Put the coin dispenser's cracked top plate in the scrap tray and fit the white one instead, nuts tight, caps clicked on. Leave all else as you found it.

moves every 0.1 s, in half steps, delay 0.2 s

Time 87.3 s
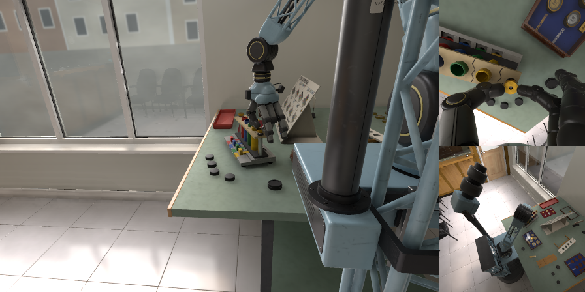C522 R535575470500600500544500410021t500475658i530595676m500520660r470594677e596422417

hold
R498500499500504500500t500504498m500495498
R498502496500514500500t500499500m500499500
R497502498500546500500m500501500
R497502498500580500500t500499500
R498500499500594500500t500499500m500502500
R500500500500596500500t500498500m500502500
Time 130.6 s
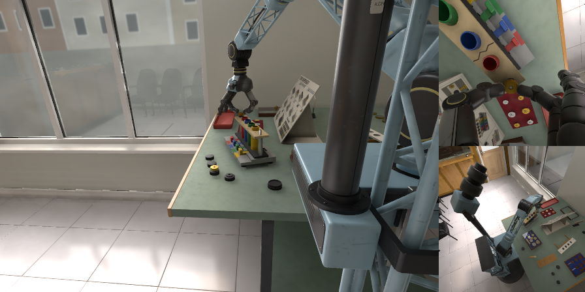C522 R522576537499600500404499528020t500476658i530597675m500520660r470598675e568450446

R500502500499410502500
R501502498499410502500
R501502498500408500500
R501502498500408500500
R501502498500412500500
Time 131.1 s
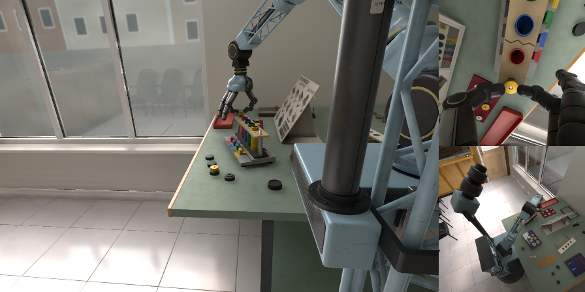C522 R522575537500600500412500452020t500476659i530596676m500519660r470596676e577452450

R502502501500442500500
R500502500500478500500
hold
hold
R500502500500504500500t500504498i500499500m500494498
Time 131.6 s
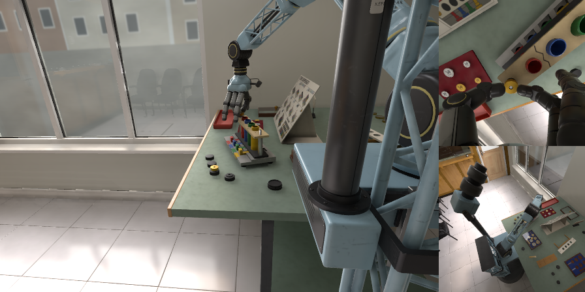C522 R522575537500600500442500419020t500476659i530596676m500519660r470596676e582453452

R500502500500514500500t500501500i500499500m500499500
R500502500500546500500t500499500i500501500m500501500
R502502501500578500500i500501500
R499502502500592500500t500498500m500501500e459490486
R499502502500594500500t500498500m500501500
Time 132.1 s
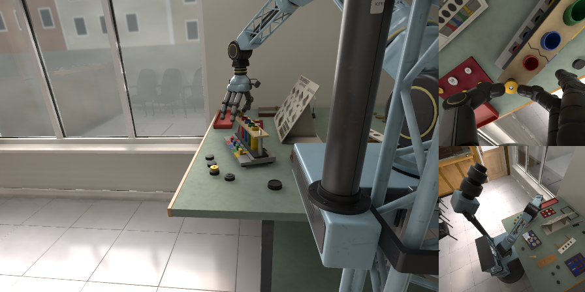C522 R522576537500600500419500441022t500475658i530596676m500521660r470596676e579452451

R499502502500592500500t500495500m500504500
R502500501500592500500m500505500
R502498501500592500500t500497500i500502499r500502499
R500498500500590500500t500500499i500515492r500515492
R500500500500590500500t500501500i500520488r500517491
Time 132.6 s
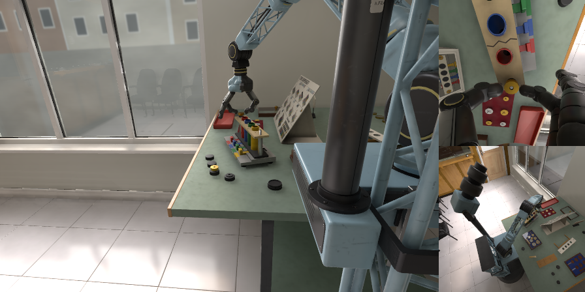C522 R522576537499600500403499525031t500471658i530596676m500525660r470596676e569450447

R500500500500592500500i500520486r500516490
R500498500500592500500t500501500i500513491r500514490
R500498500500590500500i500509492r500512491
R502500501500590500500i500506495r500508493
R502500501500590500500
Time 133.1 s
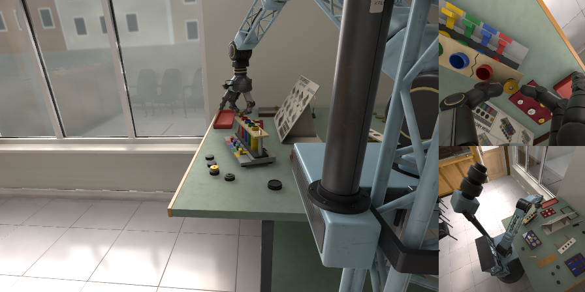C522 R522576537499600500458499591031t500472658i530621660m500526660r470621660e560450443

R502500501500590500500r500504497
R501500498500590500500
R501500498500592500500r500504496e459506483
R503500499500592500500r500501499
R501500498500590500500
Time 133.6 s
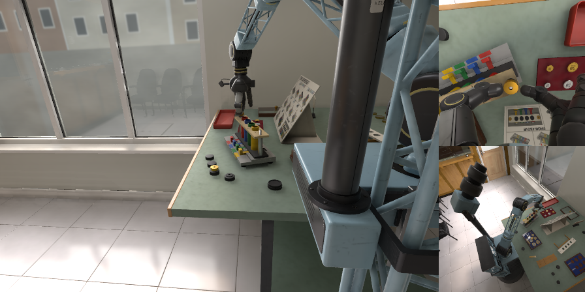C522 R523576537499600501550500586031t500472658i530624657m500526660r470625657e551451440

R503500499501590498500
R501500498501590498500
R498502499500590500500
R501500498500590500500
R501500498498592499500
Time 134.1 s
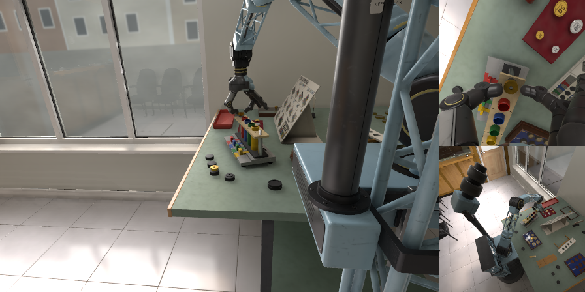C522 R523576537500600501597500525031t500472658i530624657m500526660r470624657e541453436

R499500497500592500500
R498500499500590500500
R501498498500566500500
R500500500500528500500
hold
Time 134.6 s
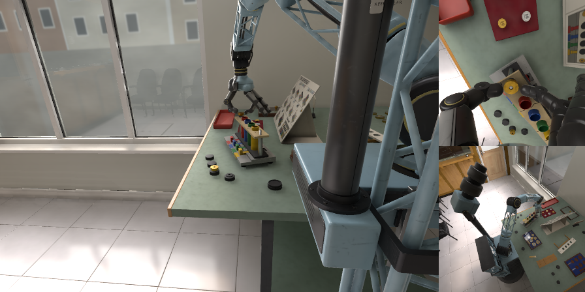C522 R523576537500600500585500448031t500472658i530624657m500526660r470624657e533456433

hold
Rm500499500
R500498500t500504500m500496500
R500498500501498498500t500505500m500495500
R500498500501496498500m500495500
R501498498500496500500t500503500m500495500
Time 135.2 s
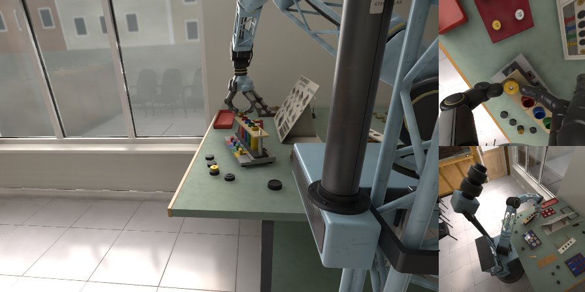C522 R523576537500600500584500446027t500473658i530624657m500524660r470624657e533456433

R503500499500496500500t500503500m500498500
R502500501500490500500t500499499m500498498
R502502501500460500500t500501498i500496503m500495497r500496503
R503502502500426500500i500493506r500493506
R502500501500410500500t500503499i500493506r500492506
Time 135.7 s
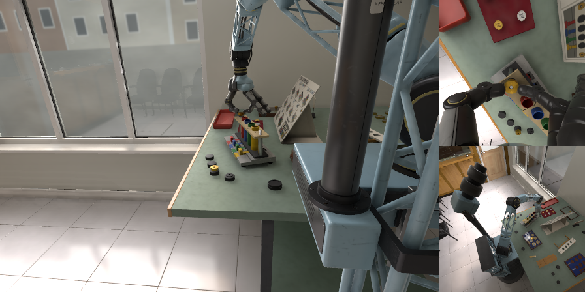C522 R523576537501600501589499454021t500476658i530624657m500520660r470624657e534455433

R502500501500408500500i500494505m500495499r500493506e529490511
R501500503500410500500t500504498i500492506r500492506
R501500503500410500500t500505498i500492506m500494498r500492505
R499500502500408500500t500506498i500492505m500493498r500494504
R499500502500408500500i500493504m500492497r500493504
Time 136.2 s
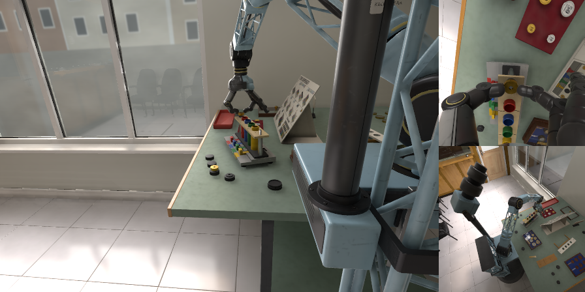C522 R523576537501600501593499536021t500475658i530614666m500520660r470613666e543452436

R499500502499410502500t500507497i500494504m500491496r500492505
R499502502499410502500i500492504m500490496r500492505
R500502500500408500500i500493504r500492504
R500502500500408500500
R500502500500410500500i500495502
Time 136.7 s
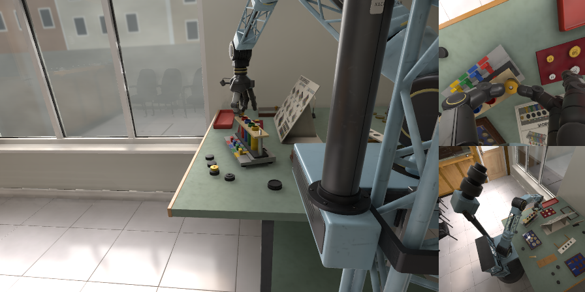C522 R523575538500600501523499597021t500475658i530601674m500520660r470600674e553450440

R500502500500410500500r500497501
R500502500498410499500
R500500500497408501500
R500500500499408502500i500499501
R499502497500410500500
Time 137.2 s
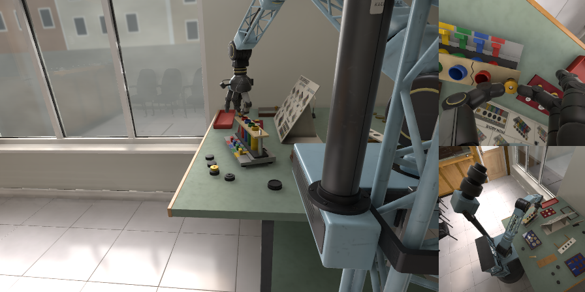C522 R522575538500600500440500580021t500475658i530596676m500519660r470595676e562450444

R499502497500410500500e526502512
R501502498499408502500
R501502498499408502500
R501500498500410500500
R500502500500410500500
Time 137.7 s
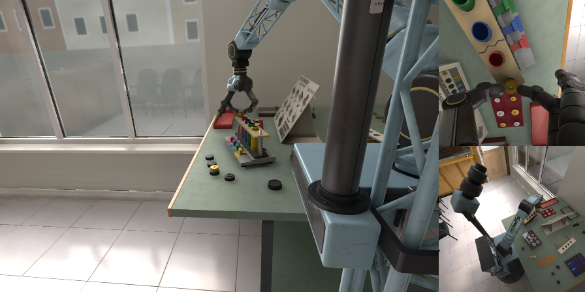C522 R522575537499600500401499514021t500475658i530595676m500519660r470595676e571450448

R500502500500410500500
R500502500500408500500
R502502501500408500500
R502502501500434500500
R502502501500472500500
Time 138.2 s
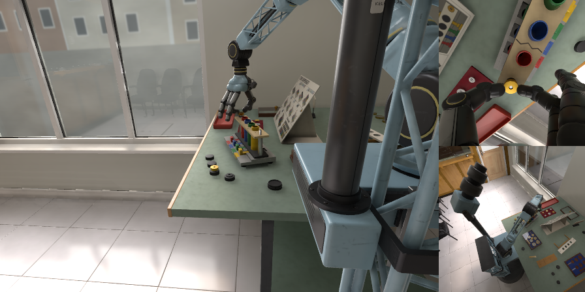C522 R522575537500600499426499433021t500475658i530595677m500519660r470595676e580453452

hold
hold
R499502502500504500500t500505497m500493497
R499502502500514500500t500501499m500498499
R499502502500544500500t500499500m500501500
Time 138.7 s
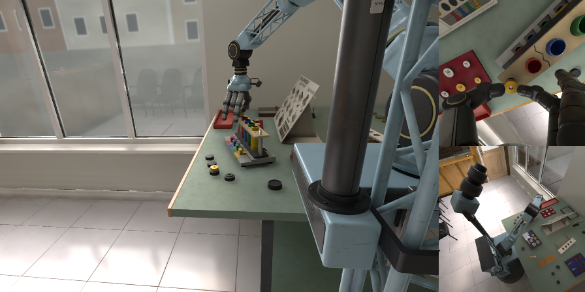C522 R522575537500600499442499419021t500475658i530595677m500520660r470595676e582453452

R499502502500576500500
R499500502500592500500t500498500m500501500
R502500501498594499500t500498500m500501500
R502500501498592499500t500496500m500504500
R499500502500592500500t500497500i500512493m500505500r500512494
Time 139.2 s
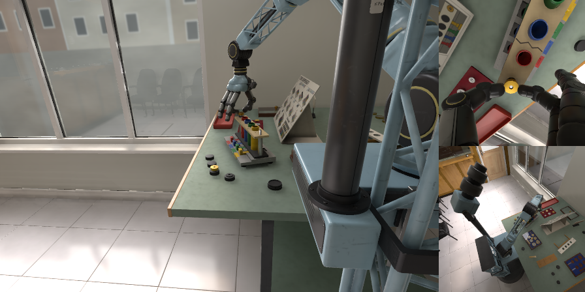C522 R522575537499600499407499464023t500474658i530595677m500521660r470595676e575452450

R500500500501592498500t500498500i500517491r500517491
R500500500501590498500i500519489r500520488
R500500500500590500500t500501500i500516489r500515489
R500498500500590500500i500512491r500512491
R503498499500592500500i500509493r500508494
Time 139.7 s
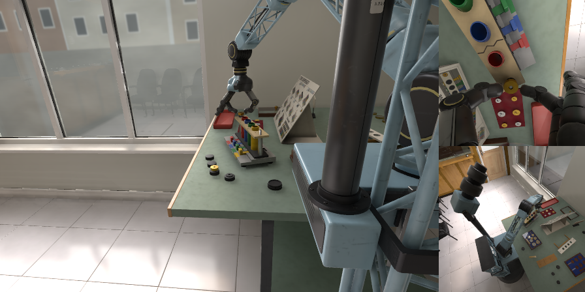C522 R522576538499600500413499549031t500471658i530613667m500526660r470614666e566450446

R501500498500592500500r500505496e460498484
R502500501500590500500i500502498
R500500500500590500500i500502498
R503500499500590500500r500504497
R503500499500590500500i500503497
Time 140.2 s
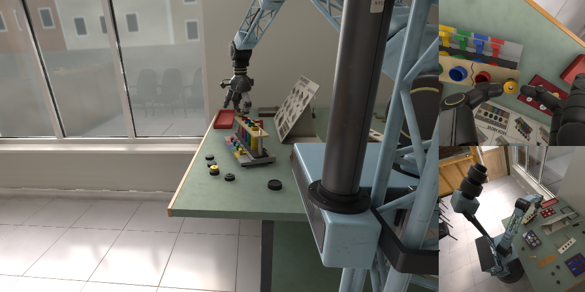C522 R522576538499600500491500600030t500472658i530622659m500526660r470621660e556450442

R502500501500592500500r500503497
R502500501501592498500
R501498498501590498500
R499500497500590500500i500504496
R501500498500590500500
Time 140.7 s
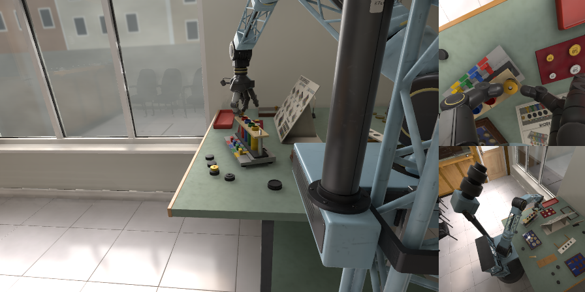C522 R523575538500600501565499576030t500472658i530622659m500526660r470625657e547451438

R501500498500590500500
R499500497500592500500
R501500498500592500500e459516486
R500500500500590500500
R498500499501590498500
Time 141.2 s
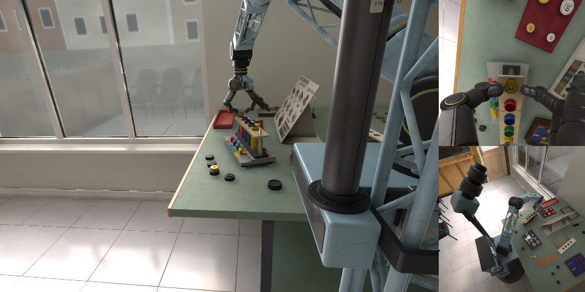C522 R523575537500600500600500499030t500472658i530622659m500526660r470625657e538454435

R500498500501566498500
R500500500500528500500
hold
hold
Ri500503498
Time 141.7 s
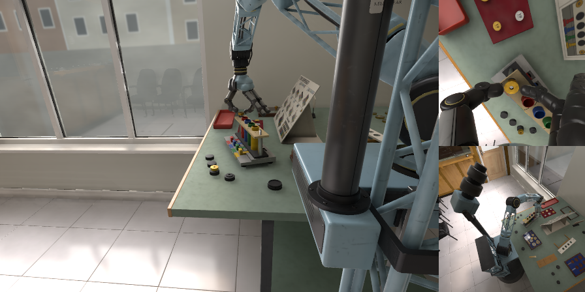C522 R523575537501600500584500445030t500472658i530622659m500526660r470625657e532457433

Rt500504500m500496500
R501500498500498500500t500505500m500495500
R501500498500496500500m500495500
R503498499500496500500t500499500m500495500
R503500499500496500500t500498500m500495500
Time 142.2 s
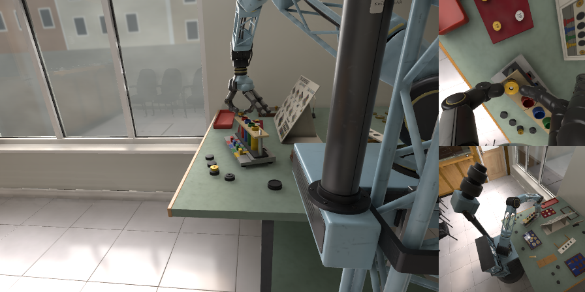C522 R523576537501600500585500447023t500475658i530624657m500522660r470625657e532456433

R500502500500490500500t500501499i500499501m500498499r500499501
R500502500500460500500t500503498i500495504m500497498r500495505
R499500502500426500500i500493506r500493506
R501500503500412500500t500504499i500492506m500495498r500493506
R501500503500408500500i500493505r500495504
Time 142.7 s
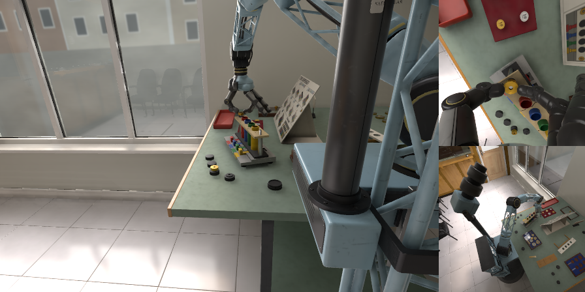C522 R523576537501600500595499467021t500475657i530622659m500520660r470622659e536455434

R501500503500408500500i500493505r500495503
R499500502500410500500i500495504m500494498r500496503
R499500502500410500500t500504499i500494504r500494504
R499500502499408502500t500505498i500493505m500493497r500492505
R499500502499408502500i500492505m500492497
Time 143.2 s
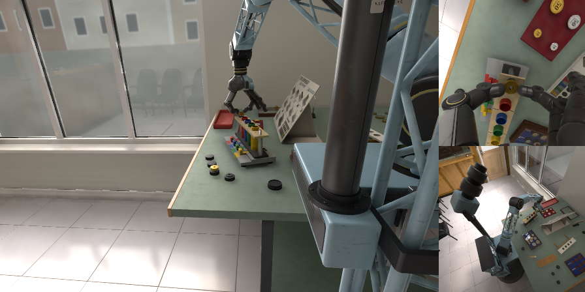C522 R523575537501600501586499552021t500475658i530612667m500520660r470614666e545452437

R500500500500410500500t500506497i500493504m500491496r500492505
R500502500500410500500t500507497i500494503m500490496r500492505e527496510
R500502500500410500500i500494503r500492504
R500500500500410500500i500494503
R500500500499408502500i500495502r500496502
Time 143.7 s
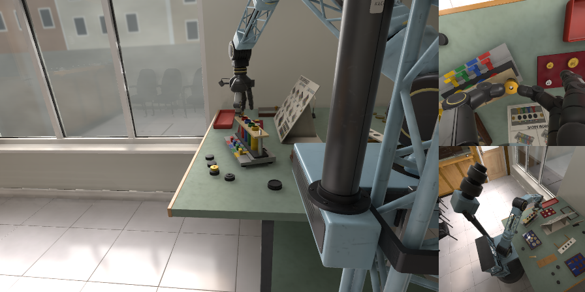C522 R523575537500600501515499599021t500476658i530601673m500520660r470602673e554450441

R500502500499408502500r500497502
R500502500500410500500
R500502500500410500500
R500502500500408500500
R503502499500408500500i500499501
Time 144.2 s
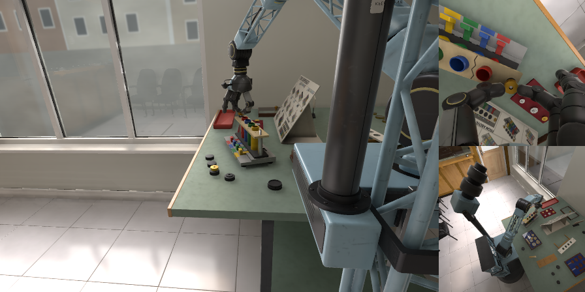C522 R522575537499600501434499575021t500475658i530595676m500520660r470596676e564450445

R503502499500410500500
R502502501498410499500
R502502501498410499500
R502502501499408502500
R502502501499408502500
